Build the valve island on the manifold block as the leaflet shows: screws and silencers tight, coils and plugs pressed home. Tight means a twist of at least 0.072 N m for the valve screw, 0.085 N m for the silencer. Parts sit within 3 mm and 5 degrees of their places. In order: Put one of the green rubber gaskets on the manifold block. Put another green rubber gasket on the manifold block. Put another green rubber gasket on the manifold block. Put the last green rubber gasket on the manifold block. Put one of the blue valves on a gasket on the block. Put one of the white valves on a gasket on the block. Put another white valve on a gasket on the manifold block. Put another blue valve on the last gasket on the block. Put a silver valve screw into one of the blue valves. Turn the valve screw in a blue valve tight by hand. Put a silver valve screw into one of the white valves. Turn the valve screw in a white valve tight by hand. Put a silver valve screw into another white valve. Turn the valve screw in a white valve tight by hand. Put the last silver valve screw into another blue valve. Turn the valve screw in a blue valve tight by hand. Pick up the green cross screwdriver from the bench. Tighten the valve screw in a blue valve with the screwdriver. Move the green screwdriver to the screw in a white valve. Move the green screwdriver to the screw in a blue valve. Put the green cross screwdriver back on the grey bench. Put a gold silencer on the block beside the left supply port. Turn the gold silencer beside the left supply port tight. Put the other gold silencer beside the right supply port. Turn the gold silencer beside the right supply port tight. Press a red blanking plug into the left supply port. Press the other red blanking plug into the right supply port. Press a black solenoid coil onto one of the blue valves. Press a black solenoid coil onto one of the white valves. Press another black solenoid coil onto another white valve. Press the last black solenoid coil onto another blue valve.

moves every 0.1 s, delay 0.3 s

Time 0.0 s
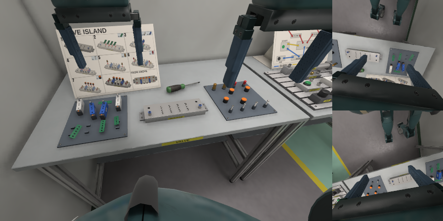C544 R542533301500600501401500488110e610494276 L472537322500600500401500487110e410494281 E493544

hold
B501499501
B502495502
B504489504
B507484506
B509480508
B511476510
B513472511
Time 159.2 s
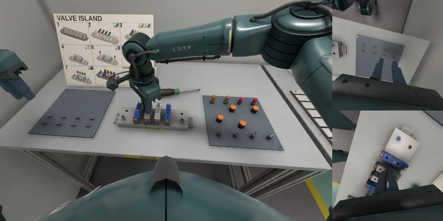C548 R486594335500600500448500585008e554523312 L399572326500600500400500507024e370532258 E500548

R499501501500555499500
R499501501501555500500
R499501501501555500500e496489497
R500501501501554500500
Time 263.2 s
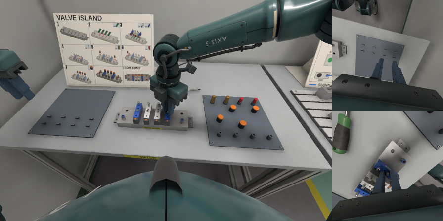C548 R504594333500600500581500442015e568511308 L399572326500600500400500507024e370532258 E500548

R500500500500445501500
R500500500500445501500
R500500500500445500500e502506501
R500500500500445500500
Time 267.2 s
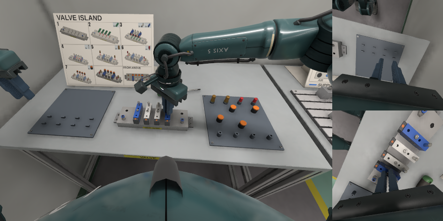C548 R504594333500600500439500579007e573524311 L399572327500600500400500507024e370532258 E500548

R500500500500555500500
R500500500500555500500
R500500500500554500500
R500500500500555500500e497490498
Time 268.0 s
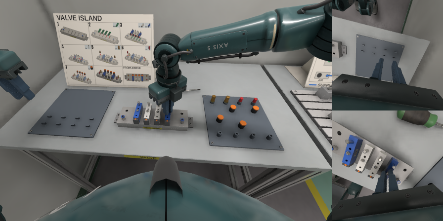C548 R504594333500600500584500554007e571518310 L399572326500600500400500507024e370532258 E500548

R500500500500554500500e495489497
R500500500500555499500
R500500500500555499500
R500500500500555500500
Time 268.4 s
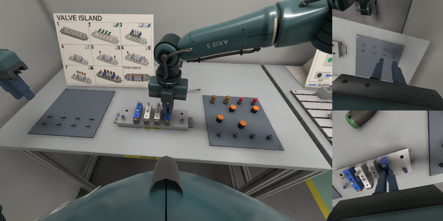C548 R504594333500600500597500475007e570515309 L399572326500600500400500507024e370532258 E500548

R500500500500555500500
R500501500500555499500
R500501500500550499500
R500500500500531500500
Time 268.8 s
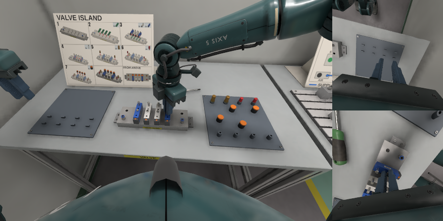C548 R504594333500600500547500412007e567510308 L399572326500600500400500507024e370532258 E500548

R500500500500511500500
hold
hold
R500500500500477500510
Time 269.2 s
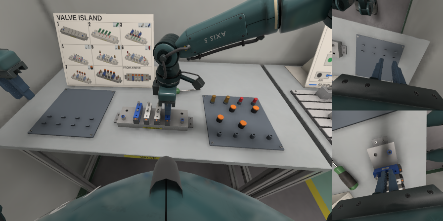C548 R504593333500600501490501401007e565506306 L399572327500600500400500507024e370532258 E500548

R500500500500454500508
R500501500500446500500
R500500501500446500500e505509503
R500500500500446500500
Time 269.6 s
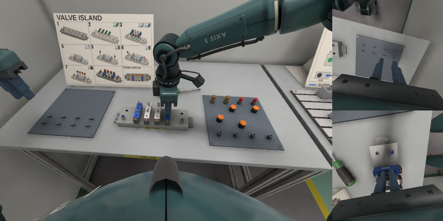C548 R504593333500600501513501401015e565506307 L399572327500600500400500507024e370532258 E500548

R500500500500446500500
R500500500500446500500
R500500500500446501500
R500500500500446501500
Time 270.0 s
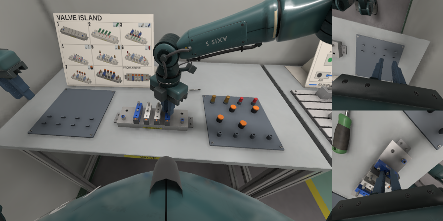C548 R504594333500600500581500441015e568511308 L399572327500600500400500507024e370532258 E500548

R500500500500446500500e502507502
R500500500500446500500
R500500500500446500500
R500501500500446500500
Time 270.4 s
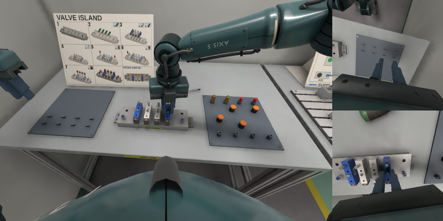C548 R504594333500600500598500519015e571516309 L399572326500600500400500507024e370532258 E500548

R500500500500446500500
R500500500500446501500e501505501
R500500500500446501500
R500500500500447500500
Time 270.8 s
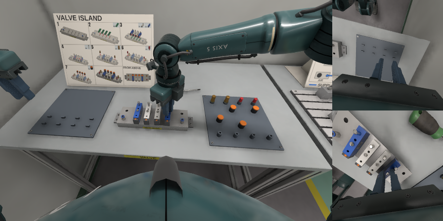C548 R504594333501600500553499585015e571520310 L399572326500600500400500507024e370532258 E500548

R500500500500446500500
R500500500500446500500
R500500500500446500500e502502500
R500500500500446501500
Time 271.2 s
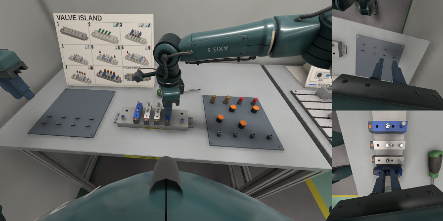C548 R504594333501600500475500597015e572522311 L399572326500600500400500507024e370532258 E500548

R500500500500446501500
R500500500500446500500
R500500500500446500500
R500500500500446500500
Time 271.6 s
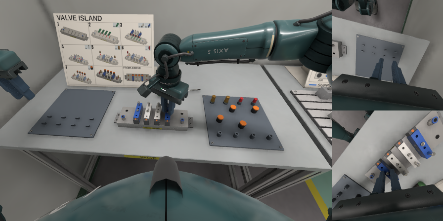C548 R504594333500600500412500548015e573524311 L399572327500600500400500507024e370532258 E500548

R500500500500446500500e501502500
R500500500500446500500
R500500500500449500500
R500500500500468500500
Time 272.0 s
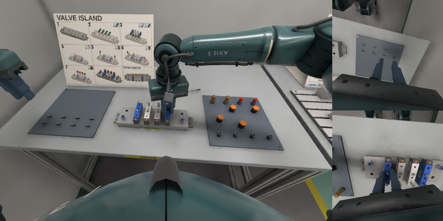C548 R504594333500600500405500469015e574527311 L399572326500600500400500507024e370532258 E500548

hold
hold
R500501500500500500485
hold
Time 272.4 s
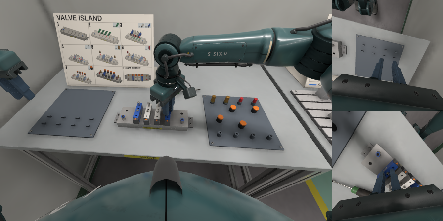C548 R504594333500600500438500421015e574529311 L399572326500600500400500507024e370532258 E500548

hold
hold
R500500500500504500500
R500500500500523500500
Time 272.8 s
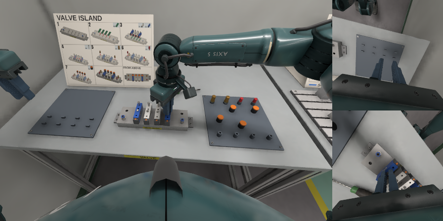C548 R504594333500600500439501421008e574529311 L399572327500600500400500507024e370532258 E500548

R500500500500542500500
R500500500500551500500e500493499
R500500500500553500500
R500500500500553499500
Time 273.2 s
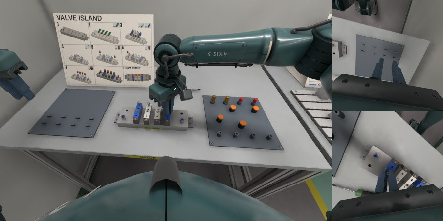C548 R504594333500600500422500438007e574529311 L399572326500600500400500507024e370532258 E500548

R500500500500553499500
R500500500500553500500
R500500500500553500500
R500500500500553500500e498493499
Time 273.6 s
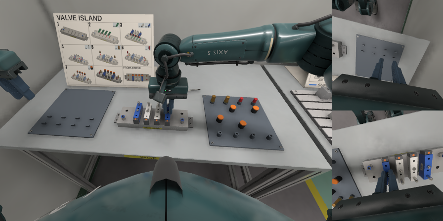C548 R504594333501600500401500512007e573526311 L399572326500600500400500507024e370532258 E500548

R500500500500553500500
R500500500500553500500
R500500500500552499500
R500500500500553499500
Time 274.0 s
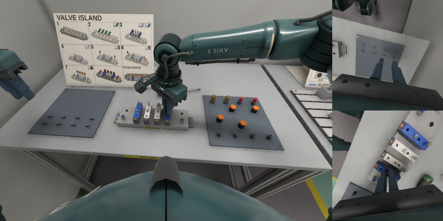C548 R504594333500600500441500580007e573524311 L399572326500600500400500507024e370532258 E500548

R500500500500554500500
R500500500500553500500e497492499
R500500500500553500500
R500500500500553500500
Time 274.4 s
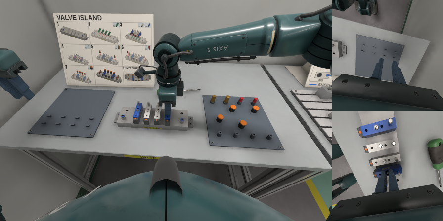C548 R504594333501600500516500599007e572522311 L399572327500600500400500507024e370532258 E500548

R500500500500554500500
R500500500500553500500e496490498
R500500500500553500500
R500500500500552500500
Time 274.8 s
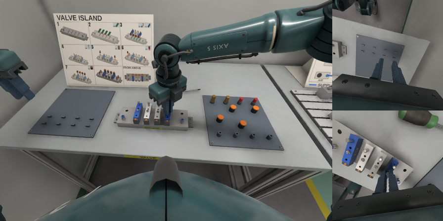C548 R504594333500600500582500557007e571519310 L399572327500600500400500507024e370532258 E500548

R500500500500553500500
R500500500500553500500
R500500500499553500500
R500500500499553500500e493488497
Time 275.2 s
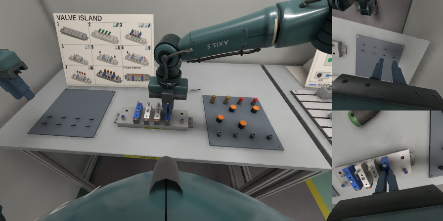C548 R504594333500600501598500480007e570515309 L399572326500600500400500507024e370532258 E500548

R500500500500553499500
R500500500500553499500
R500500500500550500500
R500500500500531500500
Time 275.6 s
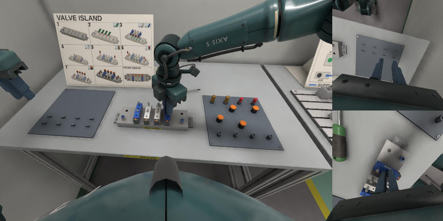C548 R504594333500600500554501416007e568511308 L399572327500600500400500507024e370532258 E500548

R500500500500511500500
hold
hold
R500500500500500500510 L510496503496490500523
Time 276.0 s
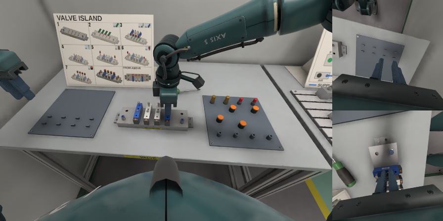C548 R504594333500600501500501400007e565507307 L399572326500600500400500507024e370532258 E500548

R500500500500500500508 L521493507492480500500
L534493513491478499500
L544495517491480499500
L549497519493483498500
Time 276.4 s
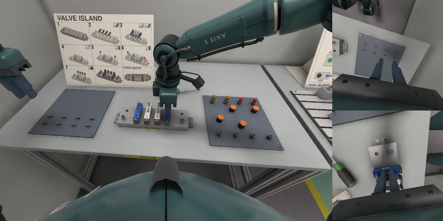C548 R504594333500600501499501400015e565507307 L402571328500600496400500496029e371531260 E500548

R501499501 L550498520494485498500
R500490500 L551499520494485498500e528493535
R500480500500497500500 L552499520494484497500e531493534
R501474500500482500500 L552499521494483496500
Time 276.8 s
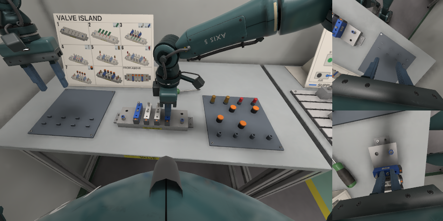C548 R504594333500600501499501400015e565507307 L421569335505599485405500468047e379528277 E500548

R503473499500465500500 L551499521494481496500
R505475499500458500500 L552499521494480495500
R508478498500456500500 L553500521494480494500
R511481497500456500500 L552500521495480494500
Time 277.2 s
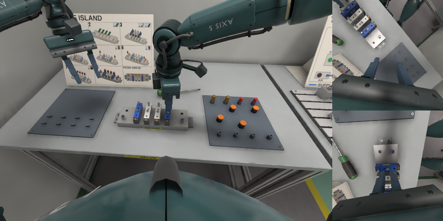C548 R504585333500600501518501402015e567504305 L443569344514596477416499445047e393526292 E500548

R514482496500455500500 L552499522495480494500
R517484496500455500500 L553500523496480493500
R519488495500456500500 L553503523496480493500e533502512
R522491494499456500500e523503494 L551508523496479492500e530506509
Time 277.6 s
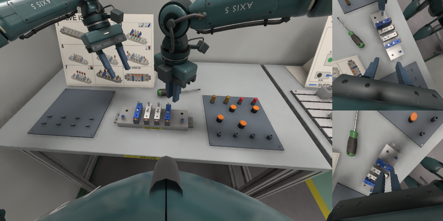C548 R508575332500600501575501433015e574504304 L466568353529593475437499422047e408527303 E500548

R525492494499456500500 L549513523497477491500
R528494493500456500500 L545523522498474490500
R531498492500456500500 L539532520499472489500
R531499492500455500500 L529539517500473489500
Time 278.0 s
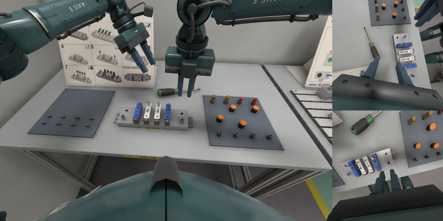C548 R517570330499600500600501495015e584506302 L489571363546587481464498407047e423529309 E500548

R531499493500456500500e529509486 L518541513501476490500
R532500492500456500500e528509484 L508535508501482492500
R532500492500456500500e527510483 L502523504501489495500
R532500492500455500500e526511482 L499513501501494497500
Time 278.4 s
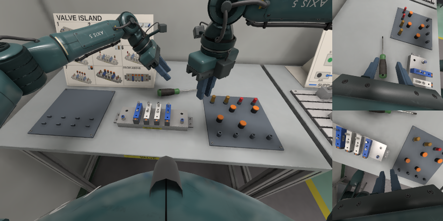C548 R530569326500600500581500558015e597510297 L505585371562578501503499400047e426538311 E500548

R531500492500455500500
R531500492500455500500
R532500492500456500500
R535500491500458500500
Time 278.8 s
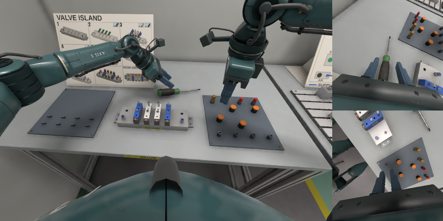C548 R545569323500600500528500596015e609514290 L507594372567574511518499402047e421545309 E500548

R539500490500460500500e524511470
R539501490500459500500e522511469
R537502491500456500500e518511471
R532503492500455499500
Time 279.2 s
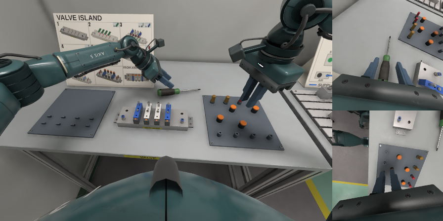C548 R559569319500600500464500593015e620520280 L506594372567573511518499402047e421545309 E500548

R525504494500455499500
R516506496500456500500
R510506498500459500500
R505503499500474500500
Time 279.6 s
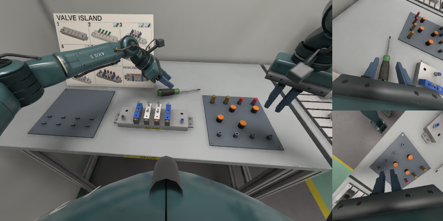C548 R574570315500600500415500552015e629525267 L506594372567574511518499402047e421546309 E500548

hold
hold
hold
L500508501
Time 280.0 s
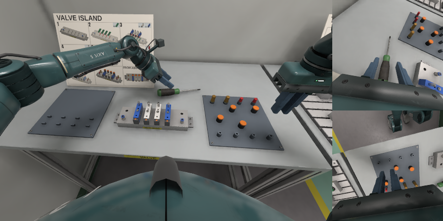C548 R578572314500600500400500506015e631529263 L506594372567574511518499402047e421546309 E500548

L499516501500499501500
L499521500
L500521500500499500500
L500519500
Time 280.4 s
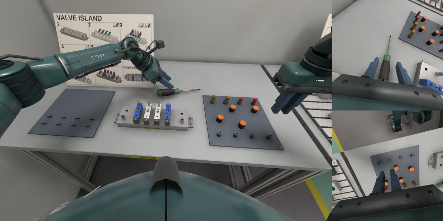C548 R578572314500600500400500507015e631529263 L506596373567574512518499402047e421546309 E500548

L500516500
L500511500
L500508500
hold
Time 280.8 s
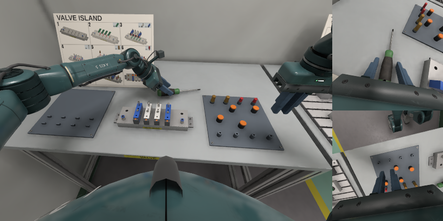C548 R578572314500600500400500507015e631529263 L506605372566574512519499402047e422551309 E500548

hold
L500500500500500500471
hold
L500500500
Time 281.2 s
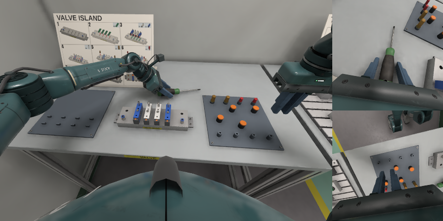C548 R578572314500600500400500507015e631529263 L506608372566574512519499402047e423553308 E500548

hold
hold
hold
L500490500
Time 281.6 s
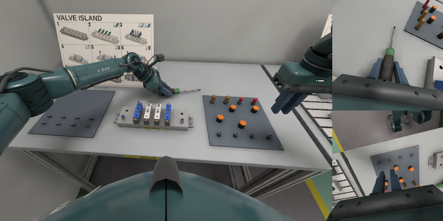C548 R578572314500600500400500507015e631529263 L506608372566574512519499402033e423553308 E500548

L499478500501501501500
L491465499504505507500
L482457498507510513500
L476449497509513518500
L475446495511515521500e499450499
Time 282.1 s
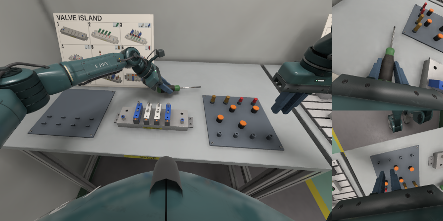C548 R578572314500600500400500507015e631529263 L505602372565575512518501402033e422550309 E500548

L476446493512517523500
L476452490511517523500
R500500500 L477461486511517523500
L478468484512517523500
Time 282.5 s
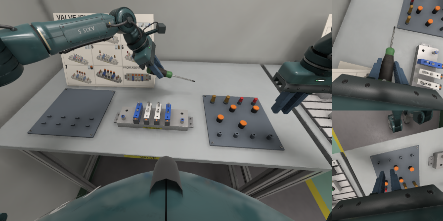C548 R578572314500600500400500507015e631528263 L495579371544589514495518402033e419531309 E500548

L480474481512517523500
L481477478511516523500
L483480475511516522500
L485482473511516522500
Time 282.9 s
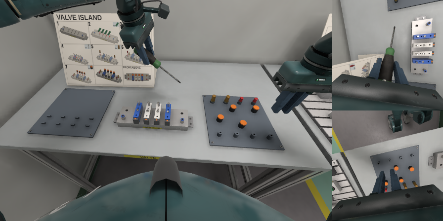C548 R578572314500600500400500507015e631529263 L485562365516596523462527412033e419515305 E500548

L486485471511516522500
L487486469511516522500
L488490467511516522500e497476484
L491495467511515522500
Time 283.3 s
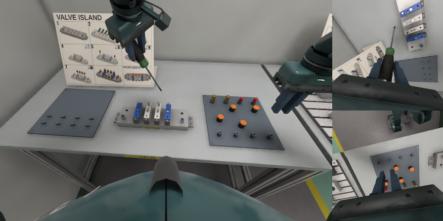C548 R578572314500600500400500507015e631529263 L478553354491592538433523429033e416504299 E500548

L498505472510514520500
L505514480508512517500
L505517490505507510500
L503515497
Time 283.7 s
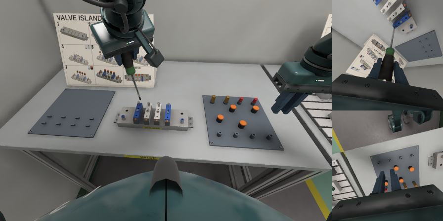C548 R578572314500600500400500507015e631529263 L474550340475578558413508451033e415494293 E500548

L501509499
hold
L500500500
hold
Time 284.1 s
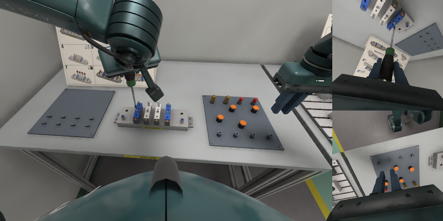C548 R578572314500600500400500507015e631529263 L475557336471571565409500459033e420493294 E500548

hold
L500501500500500499500
L500502500499501497500
L500504500
L500505500
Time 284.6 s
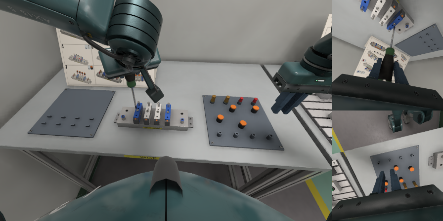C548 R578572314500600500400500507015e631529263 L475557336471571564409500459033e420493294 E500548

L500505500
L500504500
L500505501
L499506501
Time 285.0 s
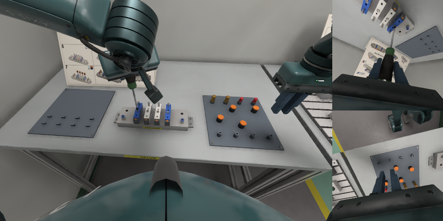C548 R578572314500600500400500507015e631529263 L475559336474572564408502460033e419495295 E500548

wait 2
L500506501499507500500
L500506501499513500500
L500506501499516499500
L500505500499516500500
